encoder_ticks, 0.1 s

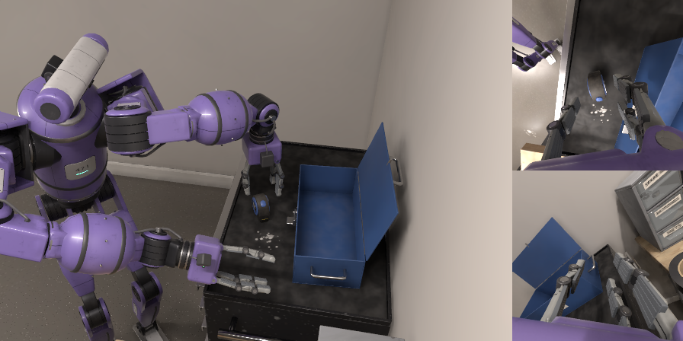R joints 128 44 -107 100 -14 -26 -1, 687 215 1093, 58 77 -26, 34 -52 -78, 50. L joints 146 7 112 122 70 78 68, 423 395 1073, 0 0 -100, 32 95 0, 70. Torso joints 430. Camera 1258 -191 1955, -64 44 -63, 56 83 0
3500,2547,828,3185,1890,1755,2038,50,3709,2124,3323,3433,2843,2932,2827,70,430

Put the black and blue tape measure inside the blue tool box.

3500,2547,828,3184,1889,1755,2038,50,3694,2123,3339,3441,2867,2921,2817,70,430
